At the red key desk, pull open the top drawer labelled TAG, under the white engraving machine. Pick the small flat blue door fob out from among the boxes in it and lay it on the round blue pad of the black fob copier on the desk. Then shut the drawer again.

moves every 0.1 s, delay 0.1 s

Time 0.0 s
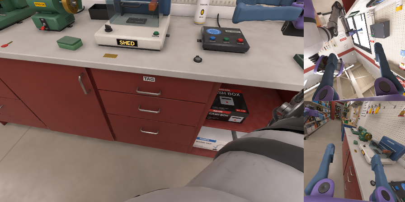C547 R545521337409507541541499591100e601597307 L437520302597507524476496597100e388578239

hold
L502502502500500501500
L506506505501499503500
L513513512502498506500
L519521519503496509500
L524527524504496512500
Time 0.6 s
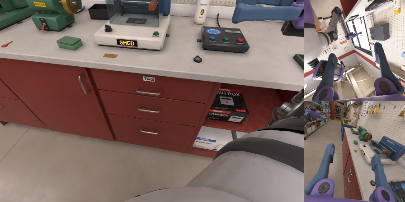C547 R545521337409507541541500591100e601597307 L442525307595515527474491596100e389578240

L527531526504495514500
L529533528505495514500
L528534528506495514496
L527535528507495515500
L527535527507495515487
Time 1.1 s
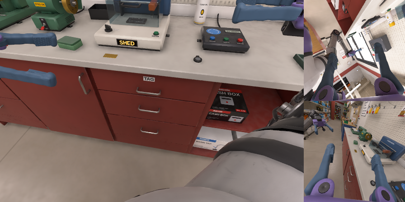C547 R545521337409507541541500591100e601596307 L458544322586536537471474592096e394579245

L527536527507496514500
L525537527507496514490e515505511
L524538527508496514500
L523538526508497514490
L522539526509498514500
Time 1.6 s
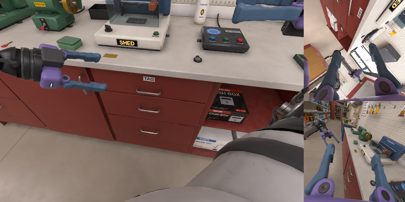C547 R545521337409507541542500591100e601597307 L470562335573549547474456586071e400581250

L521540526509498514490
L520541526509498513500
L519541525509499512490
L518542525510500512500
L517542525510501512490e521510506
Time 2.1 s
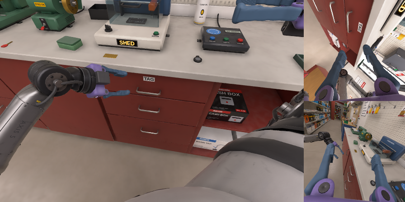C547 R545521337409507541542500591100e601597307 L483586350558557559488435575047e410584255

L516542524510502511500
L516543525511503511492
L514541524511503510500
L512538521510504508500
L508530516508503506500
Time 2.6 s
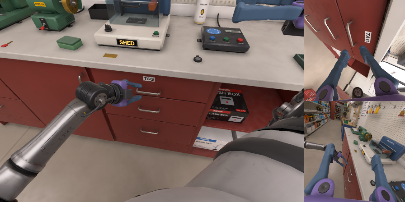C547 R545521337409507541542500591100e601596307 L491608363551555566506421561029e422587259

L505520511505502504500
L503510506503501502500
L501503503
hold
hold
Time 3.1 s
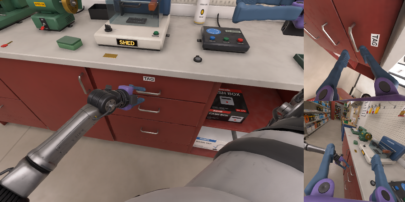C547 R545521337409507541541500591100e601596307 L493614366551553568511418556029e425588260

L500501500
L501503504
L503507508
L505511514
L507514519
L508513518
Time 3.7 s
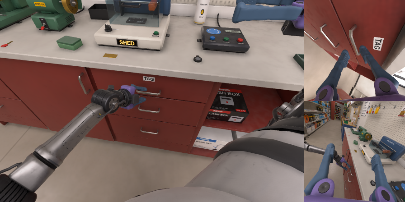C547 R545521337409507541541500591100e601596307 L495618372551553568511418556029e431585263

L508511515
L507508512
L506506509
hold
L501501501
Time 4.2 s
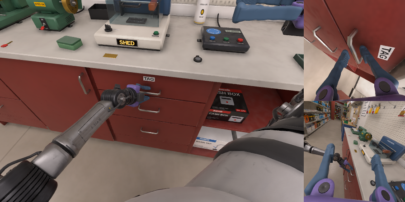C547 R545521337409507541542500591100e601596307 L498622378551553568511418556029e440582267

hold
L500500500500500500470
L500500500
hold
hold
hold
